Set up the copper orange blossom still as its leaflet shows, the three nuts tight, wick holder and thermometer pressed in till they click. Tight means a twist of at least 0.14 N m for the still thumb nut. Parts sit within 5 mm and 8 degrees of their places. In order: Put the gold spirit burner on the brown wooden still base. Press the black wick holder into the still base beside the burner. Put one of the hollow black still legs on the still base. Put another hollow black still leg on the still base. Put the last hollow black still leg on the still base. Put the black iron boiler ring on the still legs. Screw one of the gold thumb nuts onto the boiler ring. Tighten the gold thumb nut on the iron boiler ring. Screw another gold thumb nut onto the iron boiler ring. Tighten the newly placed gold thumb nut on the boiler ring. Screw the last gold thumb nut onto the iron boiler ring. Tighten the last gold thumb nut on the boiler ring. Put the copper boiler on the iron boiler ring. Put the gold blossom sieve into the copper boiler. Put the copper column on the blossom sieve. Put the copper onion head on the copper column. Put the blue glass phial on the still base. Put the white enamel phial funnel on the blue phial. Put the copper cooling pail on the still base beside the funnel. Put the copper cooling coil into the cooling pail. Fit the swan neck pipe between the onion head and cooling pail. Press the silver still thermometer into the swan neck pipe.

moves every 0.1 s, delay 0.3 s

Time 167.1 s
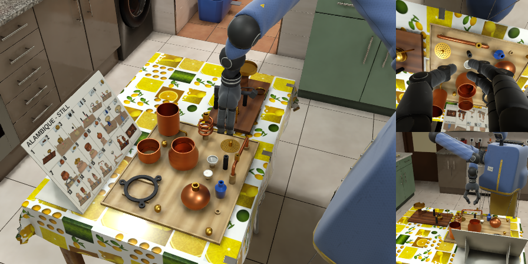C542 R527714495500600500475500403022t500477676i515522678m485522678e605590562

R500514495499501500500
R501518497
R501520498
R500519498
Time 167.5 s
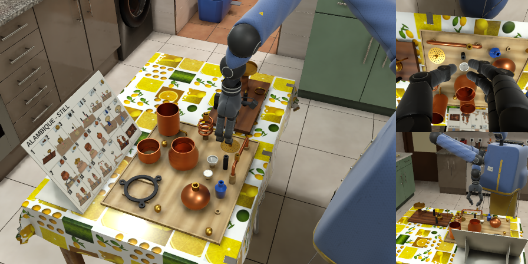C542 R527719490500600500465500406022t500477676i515522678m485522678e600593560

R500514498
R500508498
hold
hold
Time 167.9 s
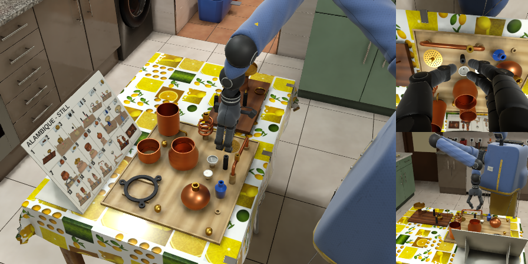C542 R527728490500600499465499406022t500477676i515522678m485522678e597599562

R500499499
hold
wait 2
R500502498
R500505499
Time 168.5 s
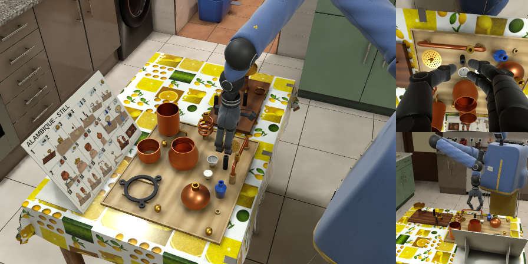C542 R527729490500600499465499406022t500477676i515522678m485522678e596601562

R499507499
R499508499
R500509500e498505501
R500509500
R500509500
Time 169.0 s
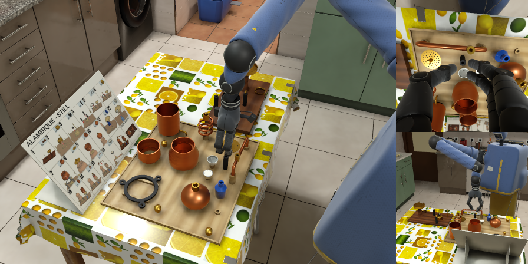C542 R527732490500600499465499406022t500477676i515522678m485522678e595603562

R501510500
R500510499
R500510499
R500510498
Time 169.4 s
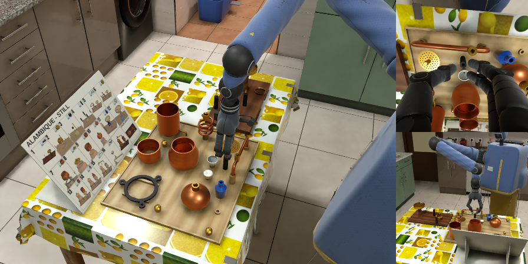C542 R527736490500600499465499406022t500477676i515522678m485522678e594605563

R500509498
R500508498
R500506498
hold
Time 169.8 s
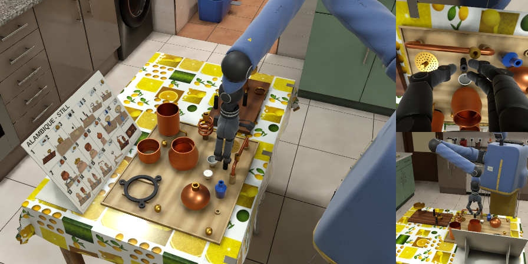C542 R527741490500600499465499406022t500477676i515522678m485522678e592609563

hold
R500499499
hold
hold
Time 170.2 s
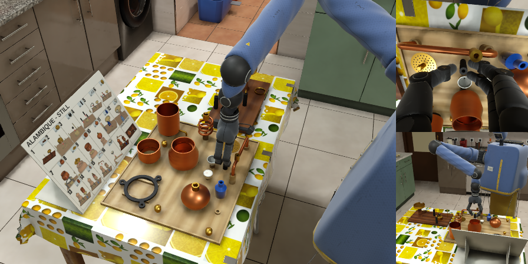C542 R527744490500600499465499406022t500477676i515522678m485522678e591611563

hold
Rt500504500i500496500m500496500
hold
Rt500504500i500496500m500495500
Rt500504500i500496500m500495500
Rt500504500i500496500m500495500
Rt500504500i500496500m500495500
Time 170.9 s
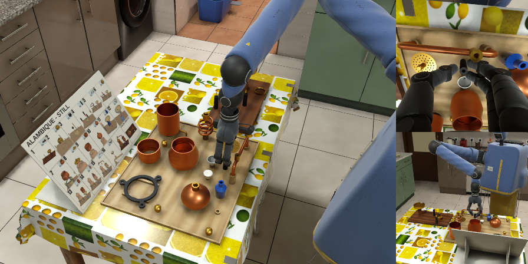C542 R527744490500600499465499406016t500480676i515519678m485519678e591611563

Rt500504500i500496500m500495500
Rt500499500i500496500m500499500
Rt500501500i500499500m500499500
Rt500505498i500497499m500496498
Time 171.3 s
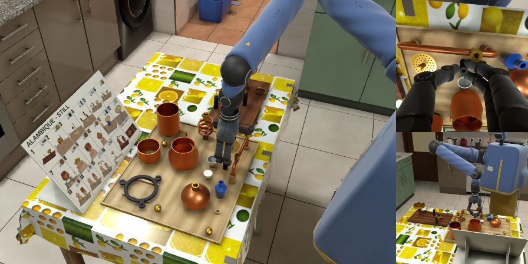C542 R527744490500600499465499406007t500484677i515515678m485513678e591611563

Rt500510496i500495497m500493497
hold
Rt500508497i500494498
R500497499
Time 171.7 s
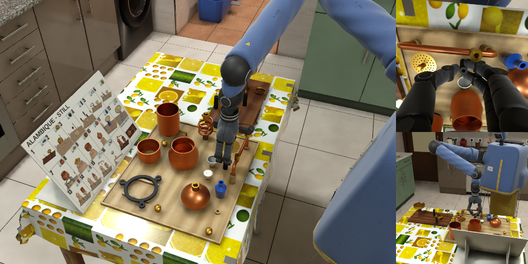C542 R527744490500600499465499406005t500485676i515513678m485512678e591611563

R500494499
R500488499
R500481498e506486498
R500474498
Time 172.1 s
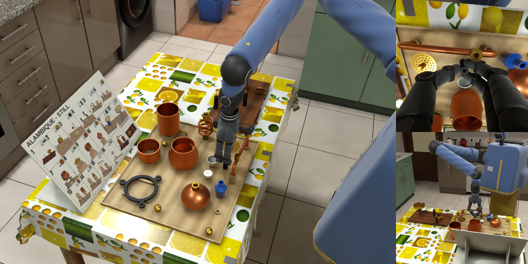C542 R527744490500600499465499406003t500487676i515514678m485511677e591611563

R500469498t500507497i500492496
R500466499t500508496i500491496m500494498
R500464498t500510496i500490496
R499464498e511477495
